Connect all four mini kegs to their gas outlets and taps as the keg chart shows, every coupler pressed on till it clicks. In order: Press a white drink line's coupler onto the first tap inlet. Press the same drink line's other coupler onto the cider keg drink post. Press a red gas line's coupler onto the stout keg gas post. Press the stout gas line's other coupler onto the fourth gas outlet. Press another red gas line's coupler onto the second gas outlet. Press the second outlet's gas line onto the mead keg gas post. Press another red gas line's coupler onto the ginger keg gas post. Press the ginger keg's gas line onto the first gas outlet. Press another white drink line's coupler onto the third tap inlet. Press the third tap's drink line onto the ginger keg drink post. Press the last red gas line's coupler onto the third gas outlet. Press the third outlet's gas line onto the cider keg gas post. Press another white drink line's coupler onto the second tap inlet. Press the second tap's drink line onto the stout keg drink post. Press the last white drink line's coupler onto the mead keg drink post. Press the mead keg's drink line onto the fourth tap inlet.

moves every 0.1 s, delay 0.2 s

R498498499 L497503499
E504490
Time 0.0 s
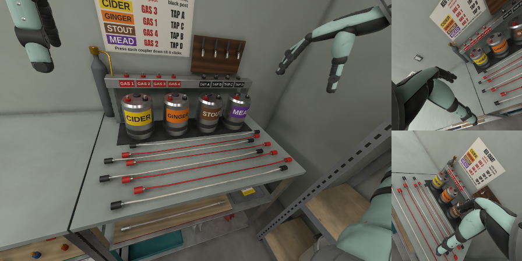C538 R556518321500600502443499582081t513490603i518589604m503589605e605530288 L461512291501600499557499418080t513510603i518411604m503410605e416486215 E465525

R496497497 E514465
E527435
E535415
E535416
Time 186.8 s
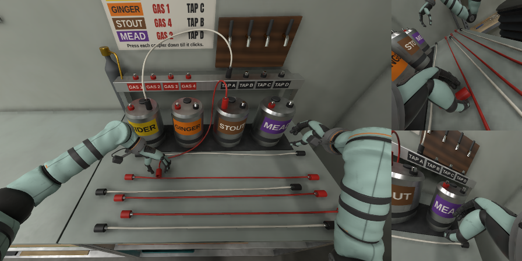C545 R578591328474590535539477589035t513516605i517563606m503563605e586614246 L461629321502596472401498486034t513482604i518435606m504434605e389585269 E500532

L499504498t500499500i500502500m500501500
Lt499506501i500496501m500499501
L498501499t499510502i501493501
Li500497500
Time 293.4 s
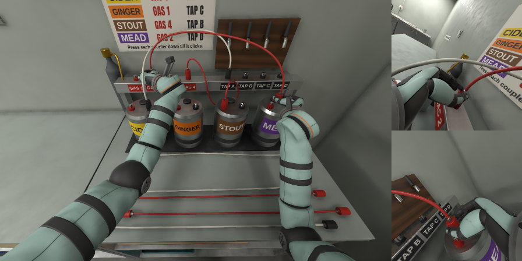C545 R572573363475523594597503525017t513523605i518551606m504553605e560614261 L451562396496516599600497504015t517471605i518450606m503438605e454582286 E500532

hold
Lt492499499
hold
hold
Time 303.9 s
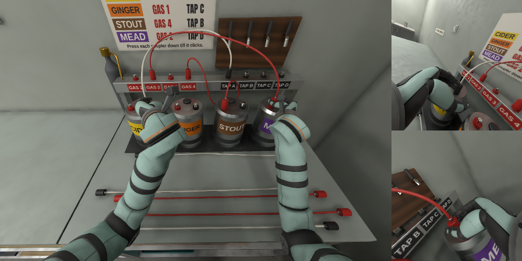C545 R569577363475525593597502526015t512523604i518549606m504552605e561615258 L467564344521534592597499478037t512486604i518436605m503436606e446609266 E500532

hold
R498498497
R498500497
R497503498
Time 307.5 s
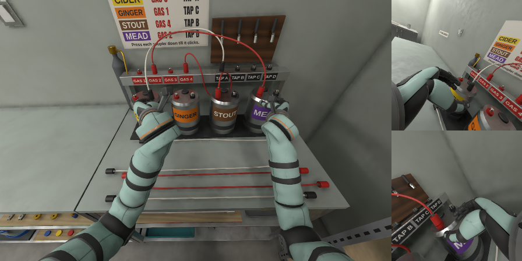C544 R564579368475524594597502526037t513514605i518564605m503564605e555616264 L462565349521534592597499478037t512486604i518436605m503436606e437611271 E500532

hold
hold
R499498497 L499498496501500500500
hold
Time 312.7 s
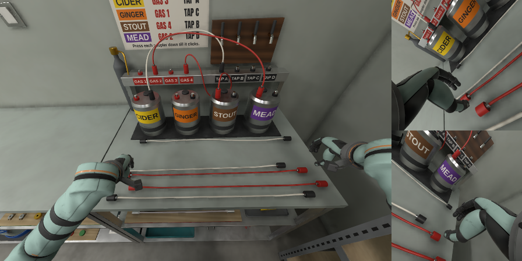C544 R595603316506599515516485598035t513516605i517563605m503563605e607601230 L437613313486599506514507401035t512484604i518437605m503437606e390613248 E500532

R503507494497498497500 L498507498498502501500
R499502497 L497507499498500500500
hold
hold
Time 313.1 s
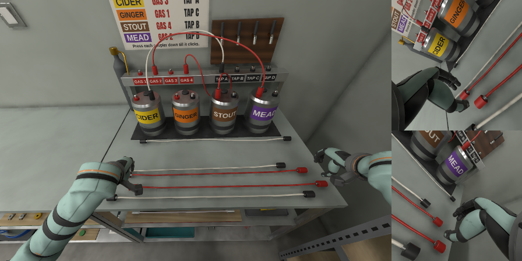C544 R599608312512599511511488599035t513516605i517563605m503563605e607602226 L437613311480598502508504400035t512484604i518437605m503437606e392614248 E500532

hold
hold
R496500500 L496509501
R496500501
L495508501
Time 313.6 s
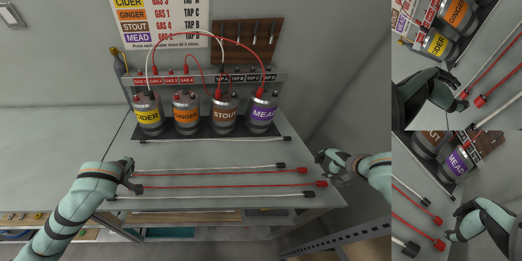C544 R599608312512599510511488599035t513516605i517563605m503563605e607602226 L437613311481598501509503400035t512484604i518437605m503437606e392614248 E500532

hold
hold
hold
E494501
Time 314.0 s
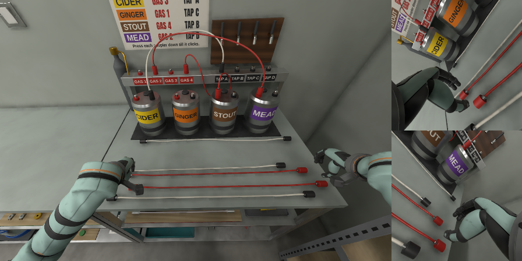C544 R598608312512599510511488599035t513516605i517563605m503563605e607602226 L437614312481598501509503400035t512484604i518437605m503437606e392614248 E500532

E475502
E446504
E414506
E385509
E364510
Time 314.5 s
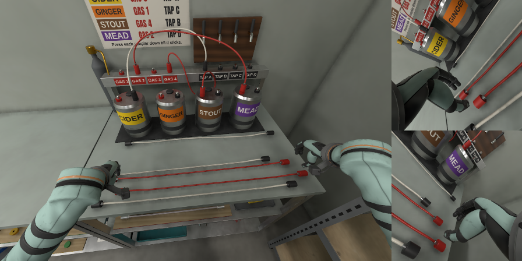C545 R581607329509599512492488599035t513516605i517563605m503563605e605602247 L422613299481598497527503404035t512484604i518437605m503437606e390614228 E489533

E350511
E347512
E354511
E370510
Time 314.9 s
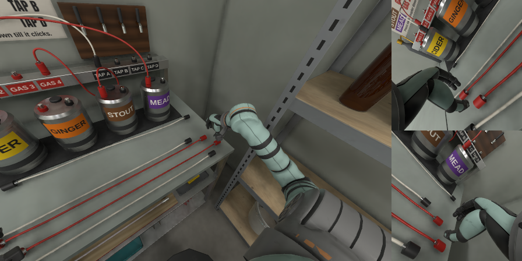C545 R505608358500599516436488576035t513516605i517563605m503563605e574602305 L394614241486598487578503438035t512484604i518437605m503437606e409614165 E453536

E394508
E425506
hold
hold
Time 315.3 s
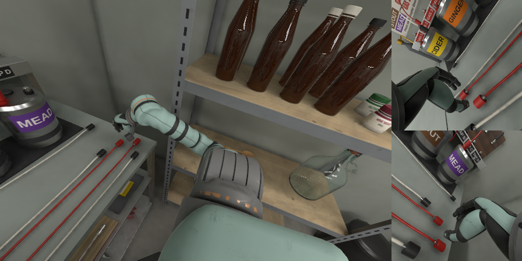C542 R441609346493599514407488535035t513516605i517563605m503563605e526603333 L401615189494598482599503484035t512484604i518437605m503437606e451616130 E424538

hold
hold
hold
hold
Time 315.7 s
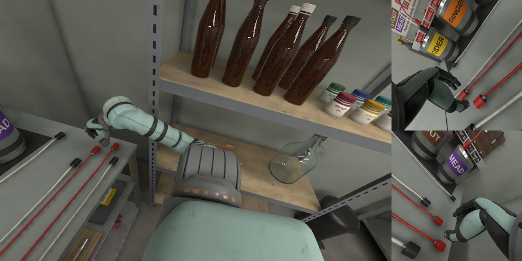C541 R433609342492599513405488529035t513516605i517563605m503563605e519603334 L404615183495598481599503490035t512484604i518437605m503437606e457616127 E420538

hold
Re505509492
Re496522481
Re488531471 Le492509530
Re482531466
Re479528465
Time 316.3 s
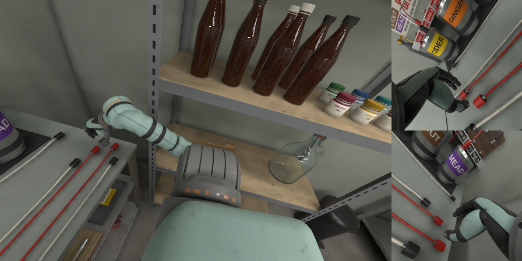C541 R433609342492599513405488529035t513516605i517563605m503563605e515611327 L404615183495598481599503490035t512484604i518437605m503437606e457615126 E420538

Re476523465
Re483514475
hold
hold
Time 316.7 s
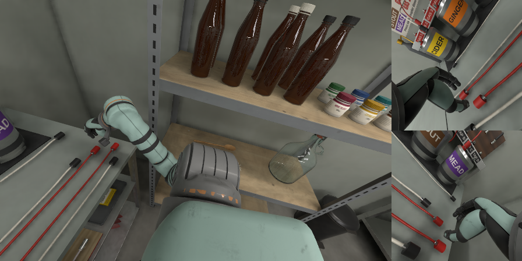C541 R433609342492599513405488529035t513516605i517563605m503563605e504621313 L404615183495598481599503490035t512484604i518437605m503437606e457615127 E420538

hold
E510499
E533497
E564495
E595493
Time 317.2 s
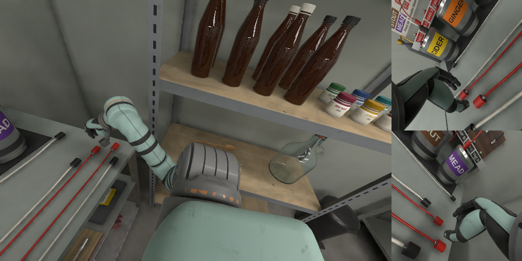C541 R436609343492599513406488532035t513516605i517563605m503563605e505621312 L403615185495598481599503488035t512484604i518437605m503437606e455615127 E421538

E622491
E641489
E652489
E652489
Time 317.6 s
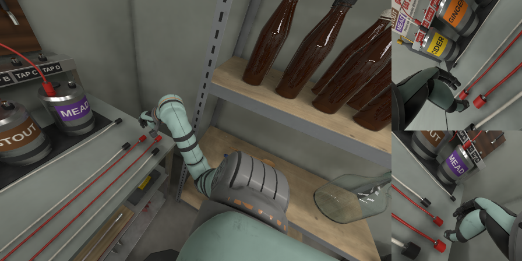C544 R489608358499599516428488568035t513516605i517563605m503563605e539620302 L394614229488598485585503448035t512484604i518437605m503437606e417614154 E446536

E643489
E624490
E597493
E564495
